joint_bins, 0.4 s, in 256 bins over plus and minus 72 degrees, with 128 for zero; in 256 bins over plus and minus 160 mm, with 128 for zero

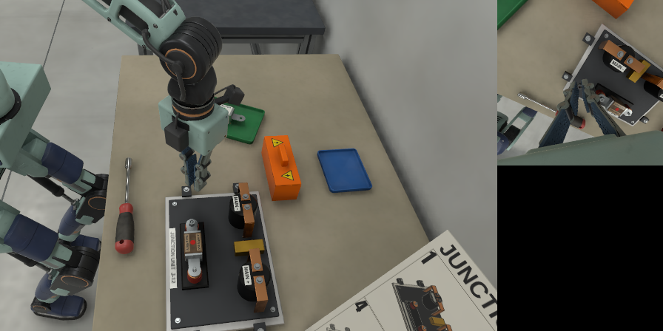R joints 26 26 6 93 -3 60 -73, 507 -185 96, 0 0 -100, 81 -58 0, 9. Torso joints 296. Camera 555 -620 674, 7 63 -77, 100 0 9

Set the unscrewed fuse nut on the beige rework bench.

117 126 124 134 130 124 163 1 128
